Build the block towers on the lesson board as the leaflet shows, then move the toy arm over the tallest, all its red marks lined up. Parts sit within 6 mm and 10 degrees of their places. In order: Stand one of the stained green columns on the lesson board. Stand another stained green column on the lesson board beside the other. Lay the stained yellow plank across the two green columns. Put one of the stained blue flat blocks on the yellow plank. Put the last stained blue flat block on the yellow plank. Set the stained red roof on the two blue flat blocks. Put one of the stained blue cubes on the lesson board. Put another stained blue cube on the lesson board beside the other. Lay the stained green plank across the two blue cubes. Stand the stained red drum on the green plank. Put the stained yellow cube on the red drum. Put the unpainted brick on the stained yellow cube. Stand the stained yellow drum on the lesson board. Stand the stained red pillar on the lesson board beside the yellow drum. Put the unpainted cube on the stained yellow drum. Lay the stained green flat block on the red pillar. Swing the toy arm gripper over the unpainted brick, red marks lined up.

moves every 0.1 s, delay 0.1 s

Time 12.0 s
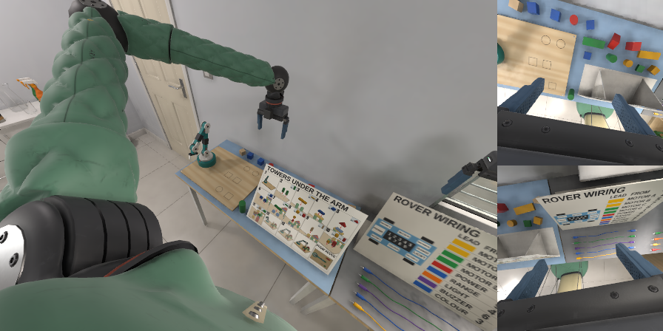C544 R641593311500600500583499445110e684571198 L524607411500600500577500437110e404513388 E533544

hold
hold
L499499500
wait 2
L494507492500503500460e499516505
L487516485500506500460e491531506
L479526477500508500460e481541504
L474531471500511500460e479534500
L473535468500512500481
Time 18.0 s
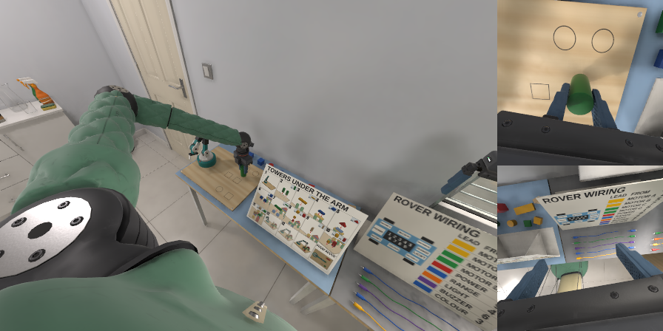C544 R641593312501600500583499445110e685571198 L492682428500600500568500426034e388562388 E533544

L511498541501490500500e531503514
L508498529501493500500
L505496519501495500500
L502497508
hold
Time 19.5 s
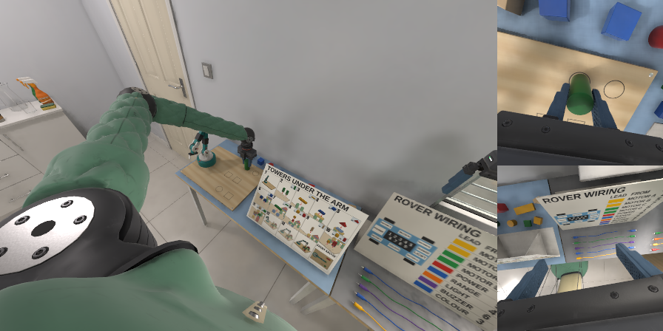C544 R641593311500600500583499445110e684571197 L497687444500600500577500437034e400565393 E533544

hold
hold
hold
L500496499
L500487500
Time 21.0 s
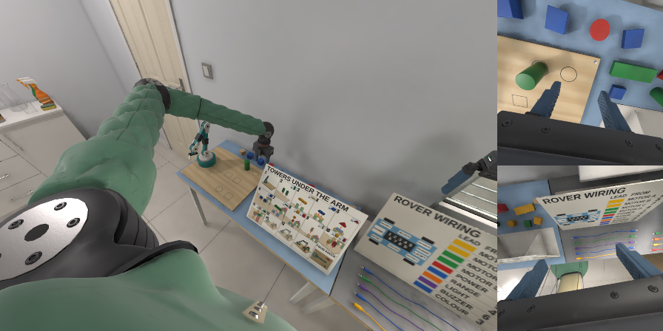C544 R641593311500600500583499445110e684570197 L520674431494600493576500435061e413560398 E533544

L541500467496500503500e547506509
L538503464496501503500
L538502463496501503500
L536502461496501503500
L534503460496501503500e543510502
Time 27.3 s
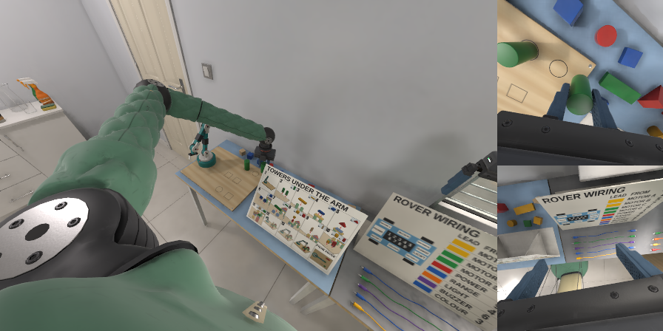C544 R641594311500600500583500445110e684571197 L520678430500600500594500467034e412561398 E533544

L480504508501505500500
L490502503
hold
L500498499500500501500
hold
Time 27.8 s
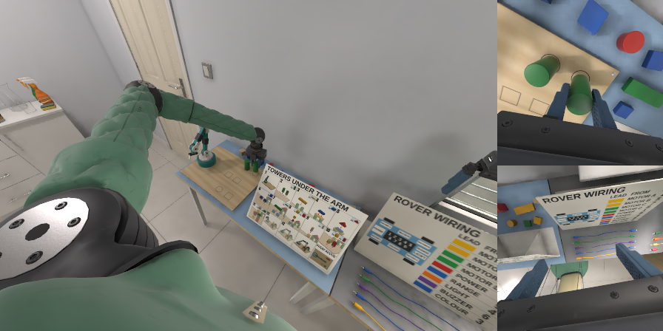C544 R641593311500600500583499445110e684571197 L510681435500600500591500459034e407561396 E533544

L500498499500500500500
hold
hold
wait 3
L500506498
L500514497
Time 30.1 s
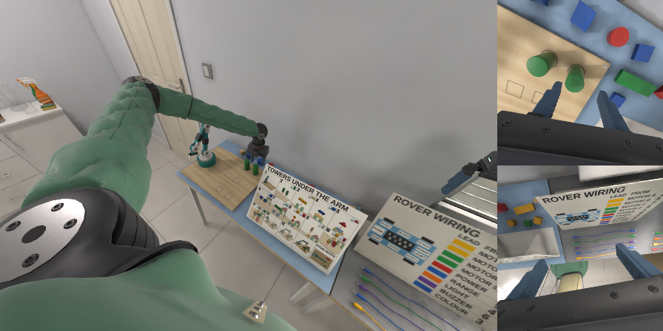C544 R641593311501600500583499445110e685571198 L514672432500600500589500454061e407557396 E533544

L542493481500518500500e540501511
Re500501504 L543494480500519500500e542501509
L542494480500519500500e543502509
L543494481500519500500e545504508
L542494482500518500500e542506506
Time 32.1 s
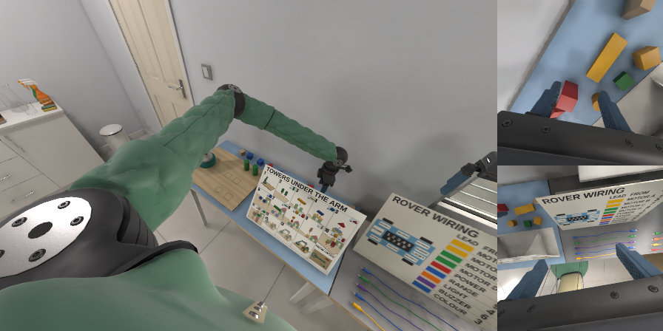C544 R640595311500600500583500445110e683572198 L594679386500600499471499404061e480566398 E533544

L515523472501517499500
L510517479501512500500
L506512485500508500500
L502505493
hold
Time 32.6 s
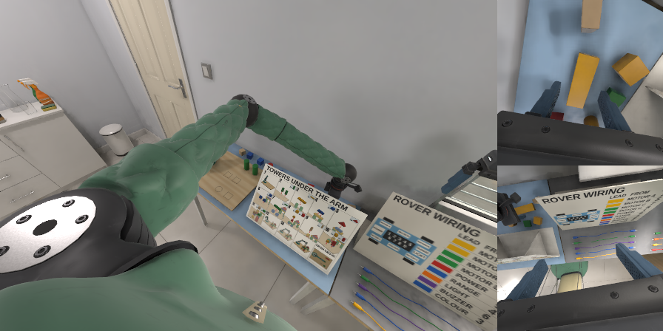C544 R640593311500600500583500445110e683571198 L601690374500600500447500415061e491572394 E533544

L499498500
hold
L499498500500501500500
hold
L499502500
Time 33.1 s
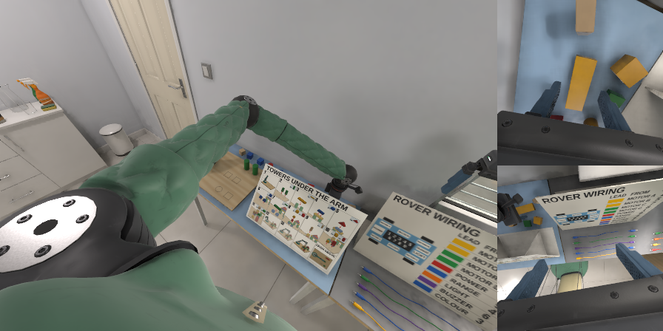C544 R640593311500600500583500445110e683571198 L601690373500600500446500416061e491573394 E533544

L498509500
L497514500e508512495
L497515501
L498512501
L498509500
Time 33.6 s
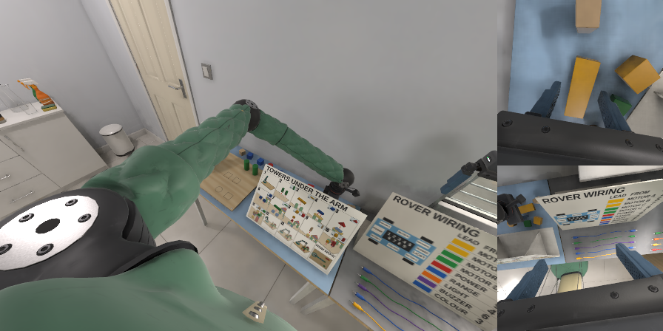C544 R640594311500600500583500445110e683571198 L601697374500600500446500416061e493576393 E533544

L499504500
hold
hold
L499498499500500500463
hold
L499499500
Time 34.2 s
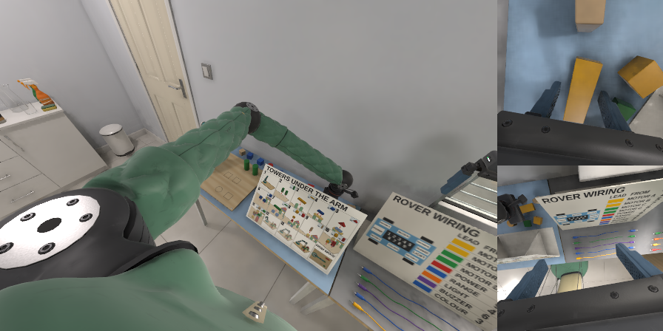C544 R640594311500600500583500445110e683571198 L601699374500600500446500416061e493578393 E533544

hold
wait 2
L498497500
L498487500
L499474501
L497460501e497480504
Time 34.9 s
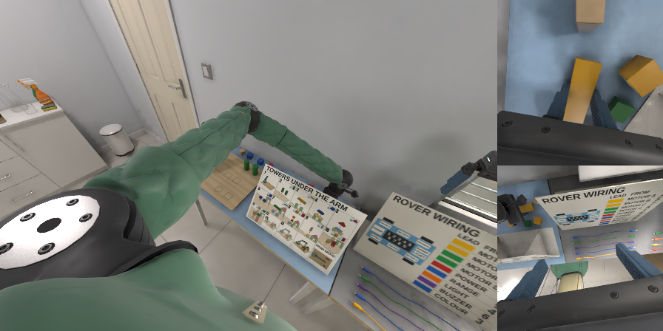C544 R640594311500600500583500445110e683571198 L600697374500600500446500416034e492577393 E533544

L494451501e493473506
L490451509e486474507
L483458519500501500500e482482507
L474472530e473489508
L465487537500502500500e467496508
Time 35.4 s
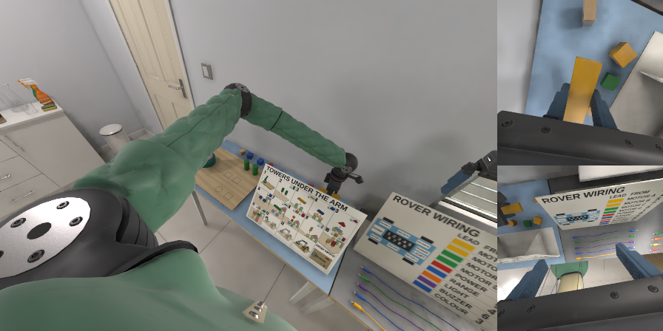C544 R640594311500600500583500445110e683571198 L597675378500600500446500416034e484563398 E533544

L459495540e466500507
L458497539500501500500e465499506
L455499534500502500500e464501505
L453500529e463502503
Re500500504 L450498529500501500500e461500502
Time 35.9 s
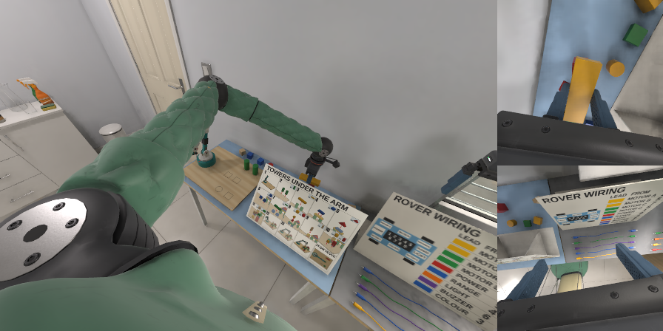C544 R640593311500600500583500445110e683571198 L576671398500600500443500418034e462558402 E533544

L448500527500502500500e461501501
L449502524e462504500
Re500502506 L449499526500501501500e463501498
L448500525500502501500e464502497
L449497526e464499495
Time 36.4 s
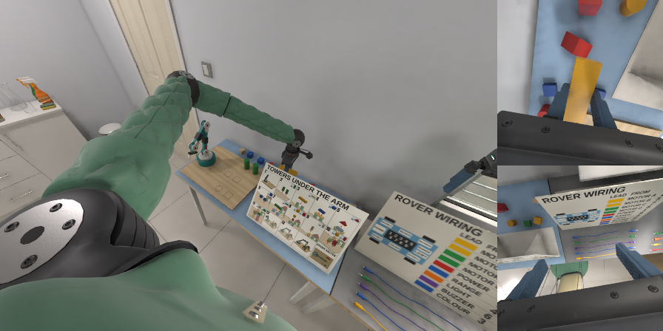C544 R641592311500600500583500445110e684571198 L549671413500600500441500419034e437556402 E533544

Re499503507 L448499526500501500500e462503495
L451496526500501500500e468500494
L450500525500502500500e469502493
L452499526500502500500
L453499525
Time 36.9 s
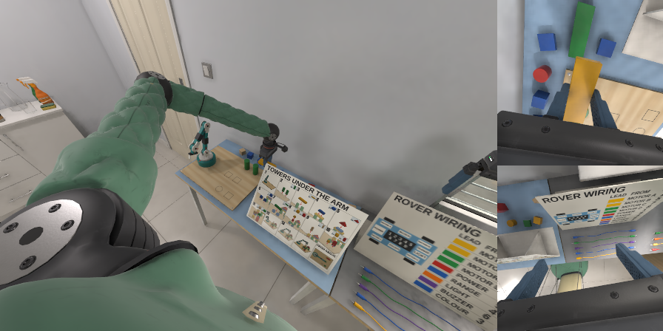C544 R641593311500600500583500445110e684571198 L523671428500600500438500421034e414555398 E533544

L457499523500501500500e478502493
L468498517501501500500
L480498511
L490498505
hold
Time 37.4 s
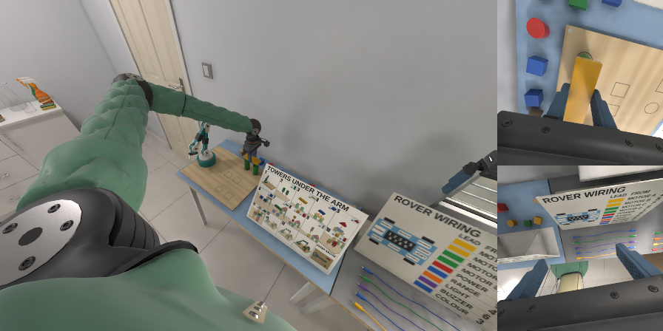C544 R641593311501600500583499445110e685571198 L504671439500600500437500422034e401555394 E533544

hold
hold
L501506497500501500500
L501514496
L501514497
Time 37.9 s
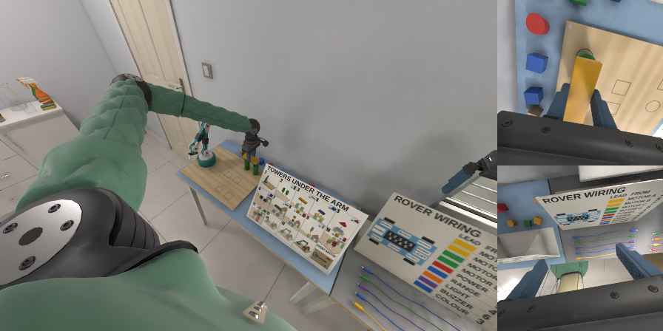C544 R641593311500600500583499445110e684571198 L503673439500600500436500423034e401556394 E533544

L500509499
L500503499
L499500499500500500518
hold
hold
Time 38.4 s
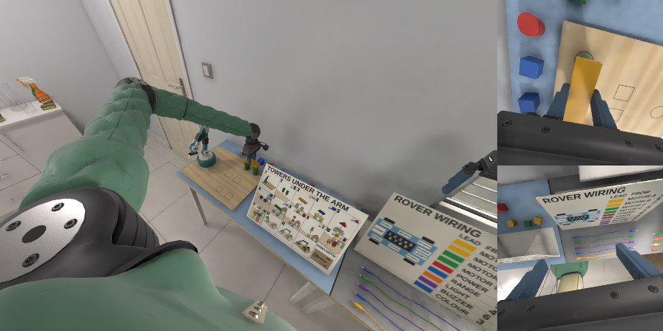C544 R641593311500600500583499445110e684571197 L503678438500600500436500423034e402558394 E533544

hold
L500497499
L500488499
L500478499500499500500e502491501
L503474499500497500500
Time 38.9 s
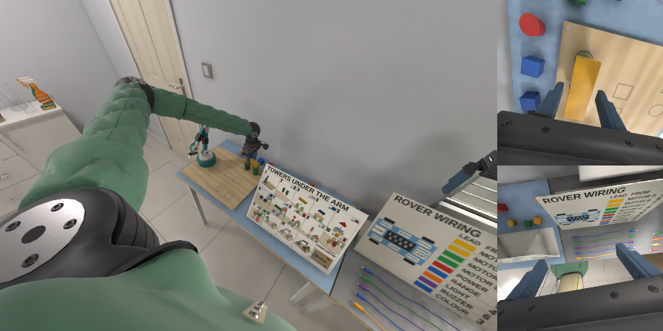C544 R641593311500600500583499445110e684571197 L503675438500600500436500423052e402558394 E533544

L507477497500494500500
L511487496500489500500
L514497496500486500500
L517502495500484500500
L517503495500482500500
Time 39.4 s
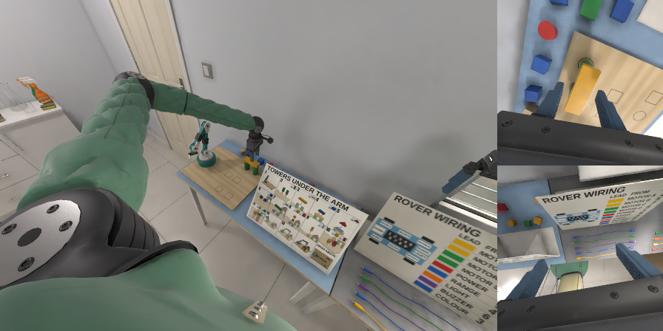C544 R641593311500600500583499445110e684571198 L509668437500600500451500413052e403554395 E533544

L517503494500482500500e524502508
L518502492500482500509
L518501493500482500500
L518502493500482500500
L518502494500482500500
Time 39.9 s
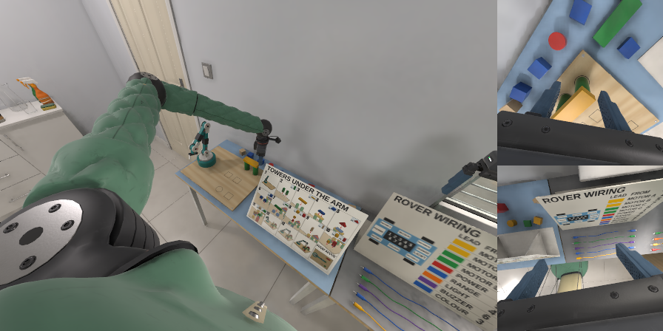C544 R641593311500600500583499445110e684571197 L519671434500600500484500401061e411555397 E533544

L518502493500482500500
L517502494500481500500e525503506
L517502495500481500500e523503505
L517502496500482500500
L515505496500482500500
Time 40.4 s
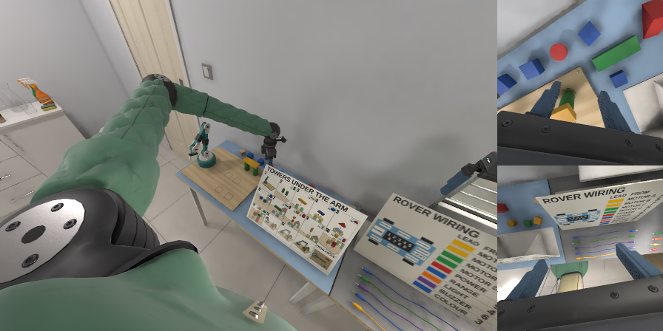C544 R641594311500600500583499445110e684572197 L528674432500600499519499402061e420557400 E533544

L516506497500482500500
L514507499500482500500
L515508499501482500500e523508503
L514508499501482500500e523508503
L514509500500482500500e525510503
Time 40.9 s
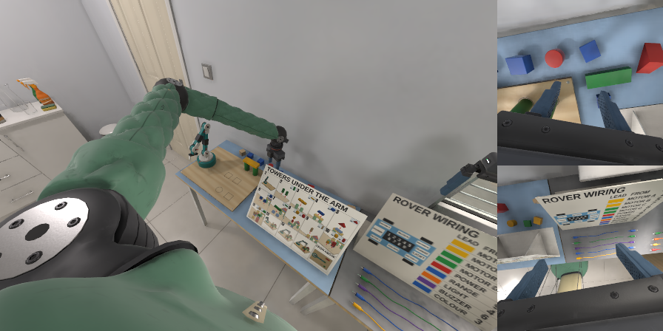C544 R641594311500600500583499445110e684572197 L537678431500600500551500414061e428561401 E533544

L514509502500482499500e523512502
L514508504500482499500e524512502
L513511503500482500500
L512513504501482500500
L511512505501482500500
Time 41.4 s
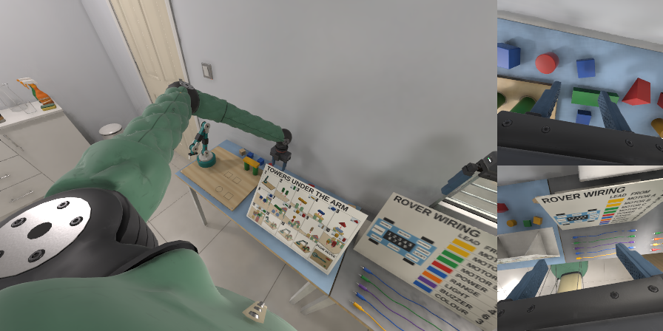C544 R641593311500600500583499445110e684571197 L545683433500600499577500436061e437564402 E533544

L508512505500483500500
L507511504500484500500e522513500
L506508504500488499500
L503505503500492499500
L500502501
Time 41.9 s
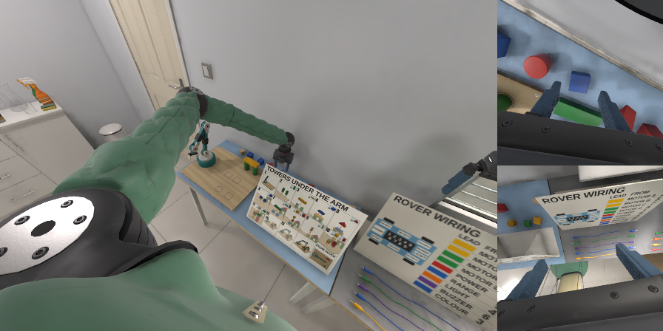C544 R641593311500600500583500445110e684571197 L549690436500600499591500460061e444568402 E533544

hold
hold
hold
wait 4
L497505500
L497511500501500500500
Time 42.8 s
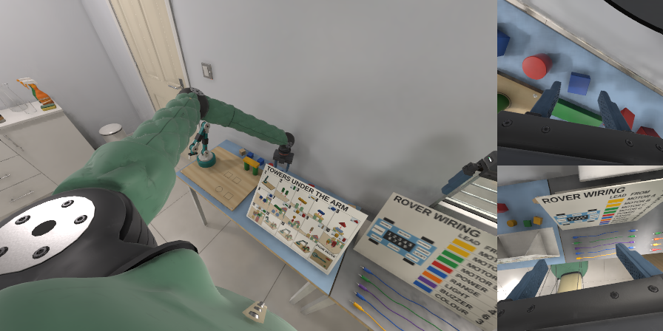C544 R641593311500600500583500445110e684571197 L549690436500600500592499461061e445569402 E533544

L497515500
L498515500
L498512500
L498508499500500500500
hold
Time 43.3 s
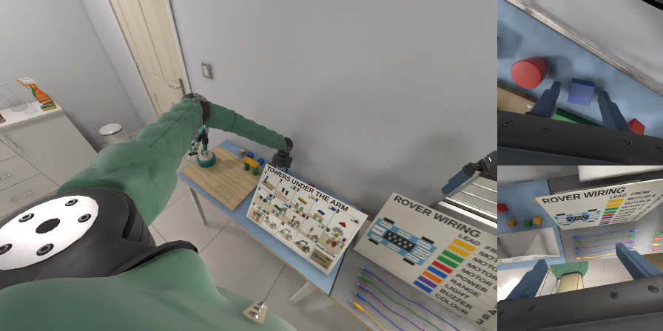C544 R641593311500600500583500445110e684571197 L549698436500600500592500461061e446574401 E533544

hold
L499498499500500500463
hold
hold
hold
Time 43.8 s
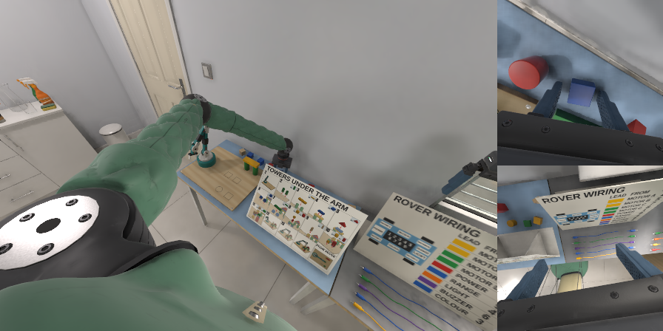C544 R641593311500600500583500445110e684571197 L549699436500600500592500461046e446574401 E533544

hold
hold
L499497500e508502499
L499487500e505496500
L499474500e500490501
L494460500500501500500e493484502
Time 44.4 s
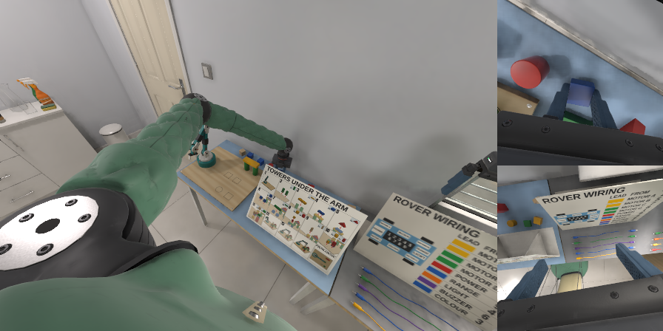C544 R641594311500600500583500445110e684571197 L549697436500600500592500461034e446573401 E533544

L487451500500502500500e483477501
L475451502500504500500e475476500
L465458503499506500500
L455469504499507500500
L449478505500508500500
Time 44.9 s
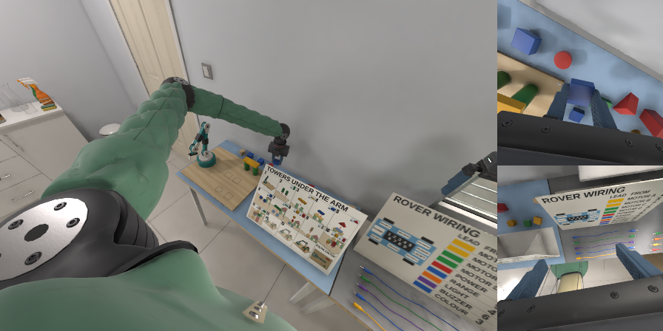C544 R641594311500600500583500445110e684571197 L539675437500600501590500456034e431559402 E533544

L444488507500509500500e461495492
L444492509500509500500e463495491
L447495509499509501500
L452497507499508501500
L464496505500506500500
